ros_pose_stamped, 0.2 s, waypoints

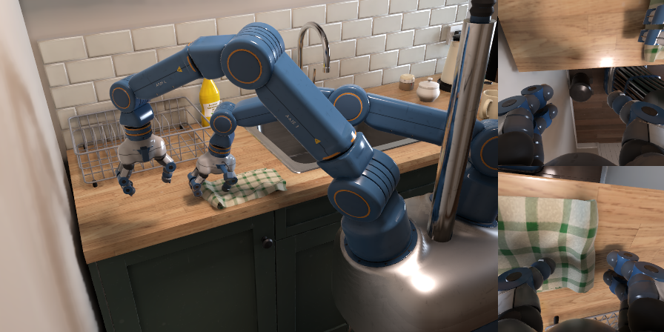R 456 365 945, 16 20 -97, -1 98 20, 63, tips 0 -44 116, 15 41 117, -15 42 117. L 364 549 1066, 0 0 -100, 0 -100 0, 67, tips 0 45 116, 15 -44 117, -15 -44 118. Camera -603 672 1604, 81 -33 -48, -39 -92 -5
right_pose: {position: {x: 0.4556, y: 0.3653, z: 0.9450}, orientation: {x: 0.001, y: 0.991, z: 0.103, w: 0.081}}
right_gripper: {position: 0.0629}
right_thumb: {thumb_x: 0.0000, thumb_y: -0.0439, thumb_z: 0.1164}
right_index: {index_x: 0.0151, index_y: 0.0415, index_z: 0.1172}
right_middle: {middle_x: -0.0152, middle_y: 0.0419, middle_z: 0.1172}
left_pose: {position: {x: 0.3642, y: 0.5489, z: 1.0661}, orientation: {x: 1.000, y: 0.000, z: 0.000, w: 0.000}}
left_gripper: {position: 0.0666}
left_thumb: {thumb_x: 0.0000, thumb_y: 0.0454, thumb_z: 0.1161}
left_index: {index_x: 0.0154, index_y: -0.0439, index_z: 0.1175}
left_middle: {middle_x: -0.0152, middle_y: -0.0438, middle_z: 0.1177}

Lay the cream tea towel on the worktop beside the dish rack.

right_pose: {position: {x: 0.4557, y: 0.3671, z: 0.9592}, orientation: {x: 0.001, y: 0.991, z: 0.106, w: 0.084}}
right_gripper: {position: 0.0626}
right_thumb: {thumb_x: 0.0000, thumb_y: -0.0431, thumb_z: 0.1163}
right_index: {index_x: 0.0152, index_y: 0.0419, index_z: 0.1169}
right_middle: {middle_x: -0.0154, middle_y: 0.0421, middle_z: 0.1171}
left_pose: {position: {x: 0.3643, y: 0.5488, z: 1.0661}, orientation: {x: 1.000, y: 0.000, z: 0.000, w: 0.000}}
left_gripper: {position: 0.0665}
left_thumb: {thumb_x: 0.0000, thumb_y: 0.0448, thumb_z: 0.1161}
left_index: {index_x: 0.0154, index_y: -0.0442, index_z: 0.1175}
left_middle: {middle_x: -0.0153, middle_y: -0.0439, middle_z: 0.1177}
